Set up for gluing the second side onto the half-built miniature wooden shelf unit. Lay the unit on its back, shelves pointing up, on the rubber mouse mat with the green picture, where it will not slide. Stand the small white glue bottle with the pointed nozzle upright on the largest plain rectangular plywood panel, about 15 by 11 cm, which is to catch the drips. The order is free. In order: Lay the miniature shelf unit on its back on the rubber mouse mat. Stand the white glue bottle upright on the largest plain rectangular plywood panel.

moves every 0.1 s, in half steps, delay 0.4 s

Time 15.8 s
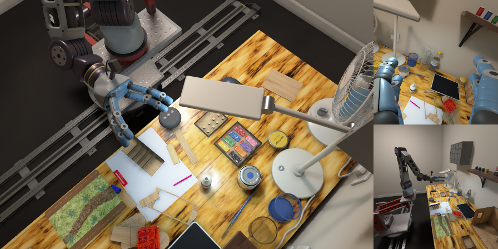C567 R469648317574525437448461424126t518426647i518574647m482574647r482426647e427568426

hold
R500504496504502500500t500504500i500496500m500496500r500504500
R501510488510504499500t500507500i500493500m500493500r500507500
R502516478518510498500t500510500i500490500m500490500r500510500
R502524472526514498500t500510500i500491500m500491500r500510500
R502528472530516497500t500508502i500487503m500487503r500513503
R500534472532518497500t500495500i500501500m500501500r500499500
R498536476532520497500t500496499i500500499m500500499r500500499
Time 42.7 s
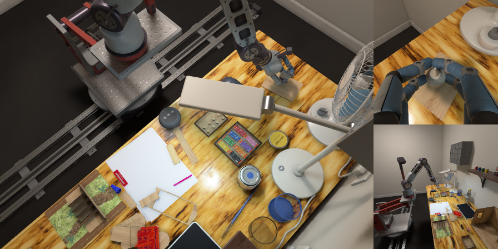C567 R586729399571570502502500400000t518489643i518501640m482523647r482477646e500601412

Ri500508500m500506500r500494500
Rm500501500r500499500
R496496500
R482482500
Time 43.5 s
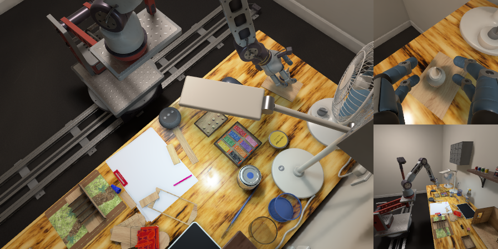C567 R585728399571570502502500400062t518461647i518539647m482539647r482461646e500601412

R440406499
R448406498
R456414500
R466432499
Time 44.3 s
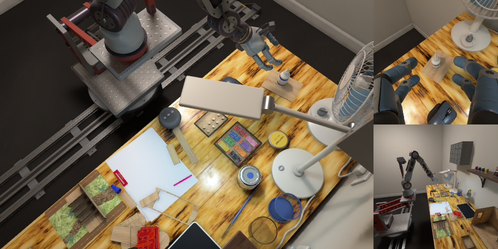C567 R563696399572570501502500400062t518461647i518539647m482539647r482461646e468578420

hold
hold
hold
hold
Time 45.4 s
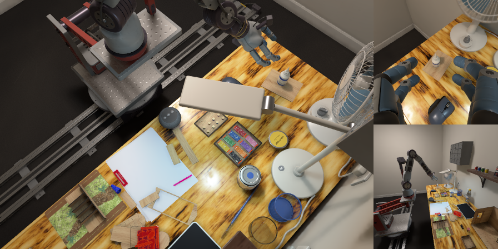C567 R561692399571570502502500400062t518461647i518539647m482539647r482461646e461574422

done
